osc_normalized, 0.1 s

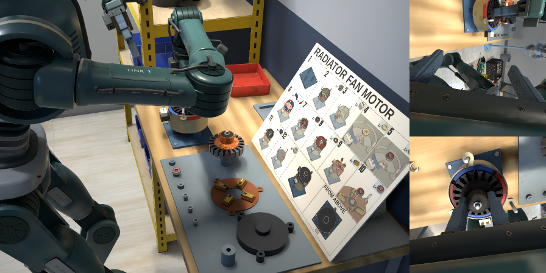R 395 31 111, 0 0 -100, -2 -100 0, 33. L 290 247 178, 19 -79 -59, -24 -62 75, 110. Base. Camera 139 -965 711, 24 78 -57, 96 -29 1

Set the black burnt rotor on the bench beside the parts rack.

[0.001, -0.001, 0.006, 0.000, 0.000, 0.000, 0.70, 0.000, 0.000, 0.000, 0.000, 0.000, 0.000, -1.00, 0.000, 0.000, 0.000]
